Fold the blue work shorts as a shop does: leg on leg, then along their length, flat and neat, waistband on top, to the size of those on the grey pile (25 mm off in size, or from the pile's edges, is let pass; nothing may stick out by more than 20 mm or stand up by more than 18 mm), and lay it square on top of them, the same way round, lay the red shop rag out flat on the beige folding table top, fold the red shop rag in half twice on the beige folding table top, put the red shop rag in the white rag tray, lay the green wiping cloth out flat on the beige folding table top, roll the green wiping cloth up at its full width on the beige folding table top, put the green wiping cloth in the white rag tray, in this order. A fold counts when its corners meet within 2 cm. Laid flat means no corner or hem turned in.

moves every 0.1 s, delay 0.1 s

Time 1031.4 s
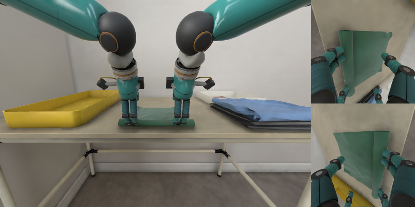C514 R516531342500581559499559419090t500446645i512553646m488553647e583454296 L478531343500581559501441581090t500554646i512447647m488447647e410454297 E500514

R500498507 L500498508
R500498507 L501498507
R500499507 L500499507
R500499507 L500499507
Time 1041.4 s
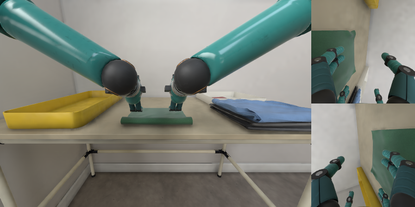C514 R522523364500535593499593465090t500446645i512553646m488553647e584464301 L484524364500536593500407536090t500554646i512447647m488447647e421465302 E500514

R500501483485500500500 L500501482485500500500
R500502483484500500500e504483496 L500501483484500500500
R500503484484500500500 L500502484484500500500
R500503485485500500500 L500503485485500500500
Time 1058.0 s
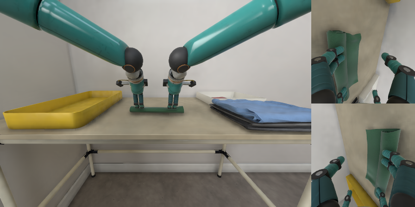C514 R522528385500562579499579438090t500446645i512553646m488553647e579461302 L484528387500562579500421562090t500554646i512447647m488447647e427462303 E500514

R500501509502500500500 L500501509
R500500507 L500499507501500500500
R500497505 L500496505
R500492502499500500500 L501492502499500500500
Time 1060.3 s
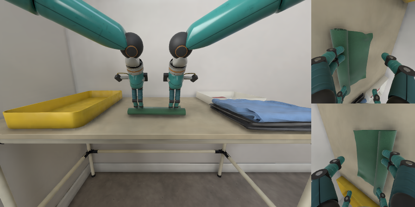C514 R522528376500579562499562421090t500446645i512553646m488553647e579455301 L485528378500579562500438579090t500554646i512447647m488447647e426456302 E500514

R500501487499500500500 L500502487499500500500
R500504487 L499504488
R500507489499500500500 L499507489499500500500
R500511492 L500511491
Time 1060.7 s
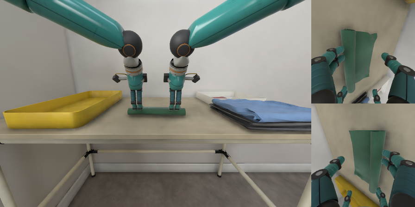C514 R522529371500579561499561421090t500446645i512553646m488553647e581454301 L484529372500580561500439580090t500554646i512447647m488447647e424455302 E500514

R500513495 L500512495500500500500
R500513499501500500500 L500512499501500500500
R500510502502500500500 L500511502
R500506505 L500507505501500500500
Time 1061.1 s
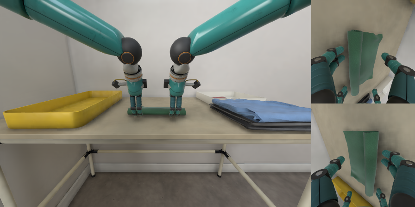C514 R522534369500579561499561421090t500446645i512553646m488553647e582457301 L484534371500579561500439579090t500554646i512447647m488447647e423458302 E500514

R500502507 L500502507
R500499507 L500499508
R500497507 L501497507
R500494508 L500495507
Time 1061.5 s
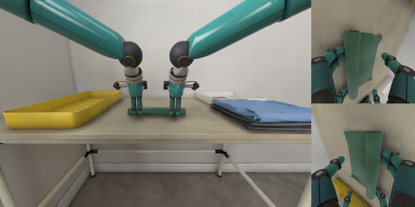C514 R522535372500579562499562421090t500446645i512553646m488553647e581458302 L484535374500579562500438579090t500554646i512447647m488447647e425459303 E500514

R499493508 L500493507
R499493506 L500493506
R500495504 L501495504
R501499502 L500499502
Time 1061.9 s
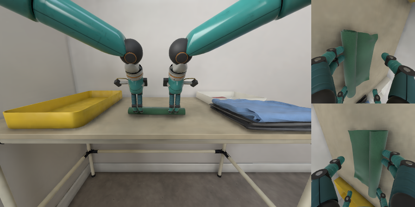C514 R522532375500579562499562421090t500446645i512553646m488553647e580458302 L484532376500579562500438579090t500554646i512447647m488447647e425459303 E500514

R500503500 L500502500
R500507500 L500506499e502499500
R500508499 L500508499
R499507499 L500506500
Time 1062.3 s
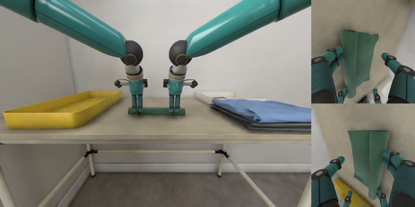C514 R522534375500579562499562421090t500446645i512553646m488553647e580459302 L485534376500579562501438579090t500554646i512447647m488447647e426459303 E500514

R499505499 L500505499
R500500502 L500501501
R501496505 L500497504
R500494507 L501494506
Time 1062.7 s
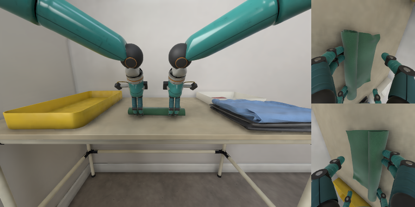C514 R522535376500579562499562421090t500446645i512553646m488553647e579460302 L484535377500579562500438579090t500554646i512447647m488447647e427460303 E500514

R500493507 L501492507
R500494506 L500493507
R500495505 L500496505
R500499503 L500500502
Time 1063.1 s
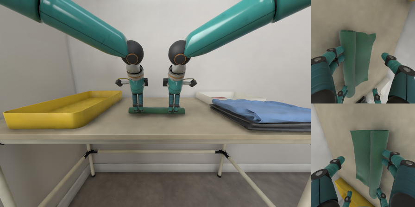C514 R522533378500579562499562421090t500446645i512553646m488553647e578459302 L485532380500579562500438579090t500554646i512447647m488447647e428459303 E500514

R500504500 L500503500
R500507499 L500507499
R500508499 L500508499
R500507499 L500506500
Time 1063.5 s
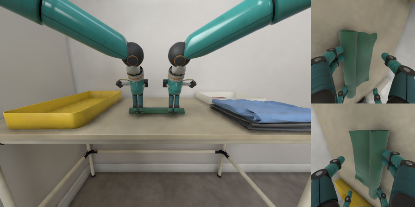C514 R522534379500579562499562421090t500446645i512553646m488553647e578460302 L485534380500579561500439579090t500554646i512447647m488447647e428460303 E500514

R500503500 L499503501
R500498503 L499499503
R500495505e496495500 L500495505
R500494507 L501493507
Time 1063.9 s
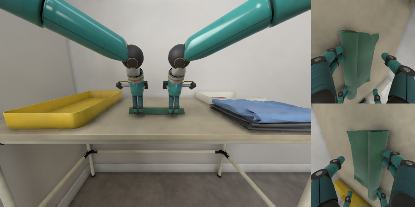C514 R522535379500579562499562421090t500446645i512553646m488553647e578461303 L484535380500579561500439579090t500554646i512447647m488447647e428461303 E500514

R500493508 L500493508
R500496506 L500496506
R500496504 L500497504
R500500501 L500500501
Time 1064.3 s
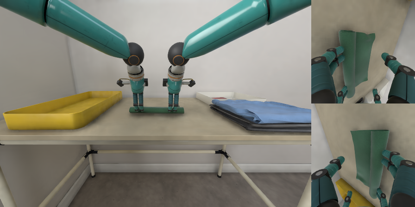C514 R522533382500579562499562421090t500446645i512553646m488553647e576460302 L485533383500579561500439579090t500554646i512447647m488447647e429461303 E500514

R500502500 L500502500
R500505500 L500505500
R500507499 L500507500
R500508499 L500507499
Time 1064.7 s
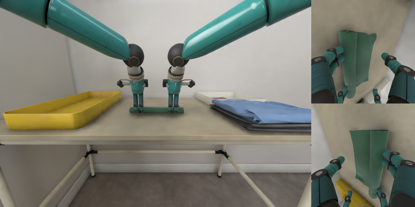C514 R522534382500579562499562421090t500446645i512553646m488553647e576461303 L485534383500579562500438579090t500554646i512447647m488447647e430461304 E500514

R500506499 L500506499
R500503500
hold
hold
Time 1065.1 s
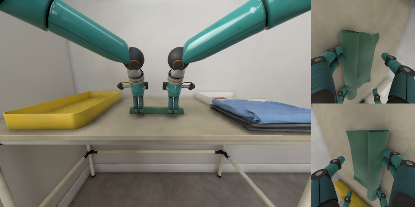C514 R522536382500579562499562421090t500446645i512553646m488553647e576462303 L485536383500579562501438579090t500554646i512447647m488447647e430463304 E500514

hold
R500498500 L500498501
R500497501 L500496501
R501495503 L500495503
R500494505 L500495506
R500494506 L501495507
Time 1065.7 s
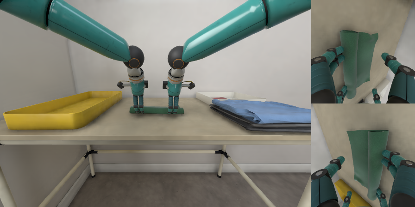C514 R522535382500579562499562421090t500446645i512553646m488553647e576462303 L485535384500579562500438579090t500554646i512447647m488447647e430462304 E500514

R500496506 L501496507
R500496507 L500496506
R500497507501500500500 L500496506501500500500
R500497507502500500500 L500496507502500500500
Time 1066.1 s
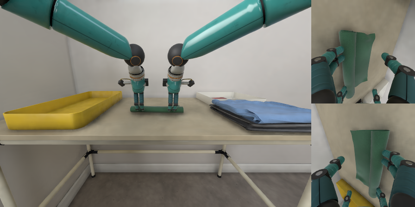C514 R522533385500579562499562421090t500446645i512553646m488553647e574461303 L485533387500579562500438579090t500554646i512447647m488447647e431462304 E500514

R500497507503500500500 L500497507503500500500
R500496507504500500500 L500498507504500500500
R500497507504500500500 L500498506504500500500
R500497507505500500500 L500498506505500500500
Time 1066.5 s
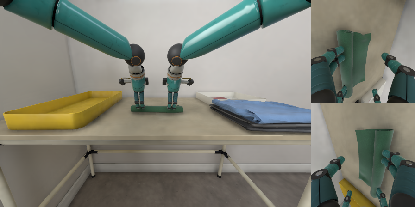C514 R522531388500576565499565424090t500446645i512553646m488553647e574462303 L485531390500576565500435576090t500554646i512447647m488447647e432463304 E500514

R500497506506500500500 L500497506506500500500
R500498506506500500500 L500498506506500500500
R500498507506500500500 L499498507506500500500
R500499508507500500500 L500498507507500500500
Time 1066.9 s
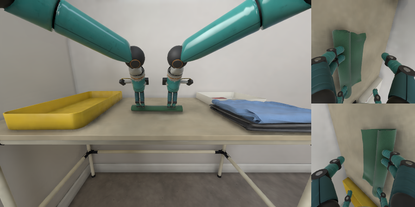C514 R522530391500571571499571429090t500446645i512553646m488553647e574462303 L485530393500571571500429571090t500554646i512447647m488447647e432463304 E500514

R500499508507500500500 L500498507507500500500
R499499506506500500500 L500499505506500500500
R499500504505500500500 L500499504505500500500
hold
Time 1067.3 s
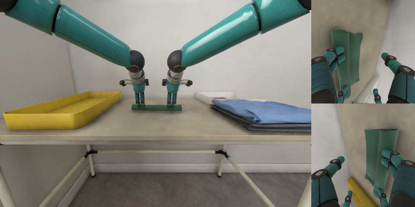C514 R522529395500563577499577437090t500446645i512553646m488553647e573464303 L485529396500563577500423563090t500554646i512447647m488447647e432465304 E500514

hold
hold
R501499502 L500500502
R501498504 L500499503
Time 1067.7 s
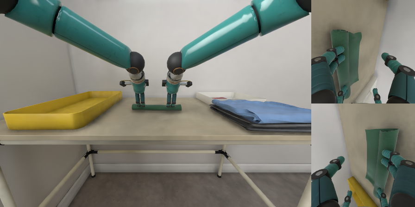C514 R522529395500562579499579438090t500446645i512553646m488553647e573465304 L485529396500562579500421562090t500554646i512447647m488447647e432465304 E500514

R501498505 L500498505
R500498506 L500498506
R500498506501500500500 L500498506501500500500
R500498506 L500498506
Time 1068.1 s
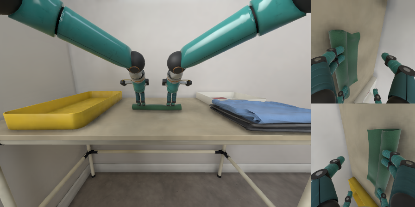C514 R522528398500561579499579439090t500446645i512553646m488553647e572465304 L485528398500562579500421562090t500554646i512447647m488447647e433466304 E500514

R500499506502500500500 L500498506502500500500
R500499507 L500499507503500500500
R500500506503500500500 L500500507503500500500
R500499506504500500500 L500499506503500500500e504500501
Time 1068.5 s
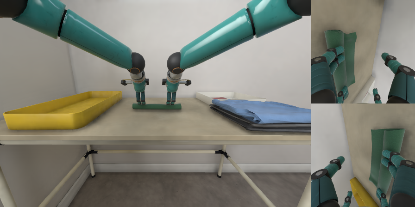C514 R522528401500559581499581441090t500446645i512553646m488553647e571466304 L485528401500559581500419559090t500554646i512447647m488447647e435467305 E500514

R501500506504500500500e496501501 L500499506504500500500
R501499506504500500500 L501499506504500500500
R500499505503500500500 L500500505503500500500
R500502504502500500500 L500502503502500500500
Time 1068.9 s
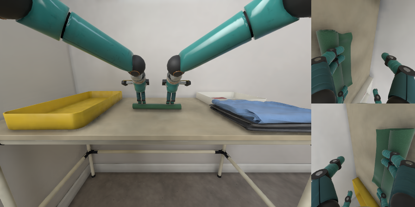C514 R522527403500554584499584446090t500446645i512553646m488553647e570467304 L485527404500555584500416555090t500554646i512447647m488447647e436467305 E500514

L499500502
L500499501501500500500
hold
L500500500
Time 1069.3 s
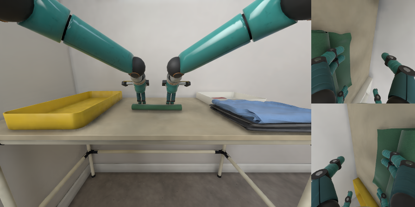C514 R522527404500553585499585447090t500446645i512553646m488553647e569468304 L485527405500553585500415553090t500554646i512447647m488447647e437468305 E500514

hold
hold
R500497500499500500500 L499497500498500500500
R500493498497500500500 L500493500496500500500
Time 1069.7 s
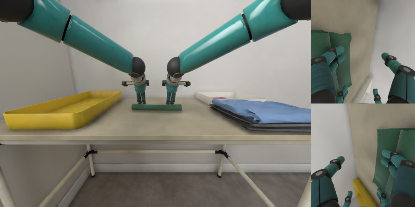C514 R522527404500553585499585447090t500446645i512553646m488553647e569468304 L485527405500553585500415553090t500554646i512447647m488447647e437468305 E500514

R500492496494500500500 L500492498494500500500
R500495492491500500500 L501496494492500500500
R501498487490500500500 L500499488490500500500
R501501482490500500500 L500502482489500500500
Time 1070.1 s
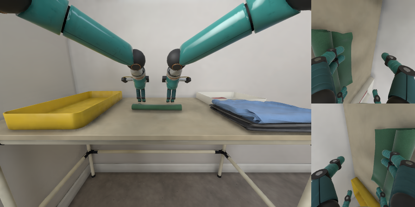C514 R522525401500562579499579438090t500446645i512553646m488553647e570464304 L485525403500562579500421562090t500554646i512447647m488447647e437465305 E500514

R500503481490500500500 L500504480489500500500
R500505482490500500500 L500504482490500500500
R500508484490500500500 L500508484491500500500
R499510486491500500500 L500512486492500500500
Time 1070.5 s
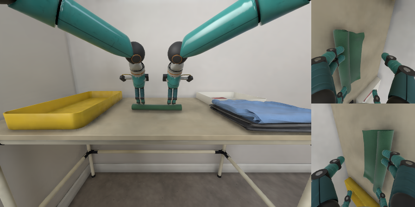C514 R522527393500573569499569427090t500446645i512553646m488553647e573460303 L485527395500573568500432573090t500554646i512447647m488447647e434462304 E500514

R499512491493500500500 L500513492493500500500
R500513497495500500500 L500512497494500500500
R499514501496500500500 L500513500496500500500
R499513502497500500500 L499513502498500500500
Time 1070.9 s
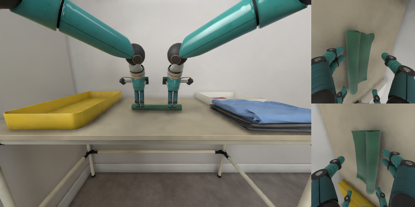C514 R522533390500579561499561421090t500446645i512553646m488553647e572462303 L485532391500579561501439579090t500554646i512447647m488447647e434463304 E500514

R500509503 L499509504498500500500
R500506505499500500500 L499504505
R500503506 L500502506
R500500507 L500501507
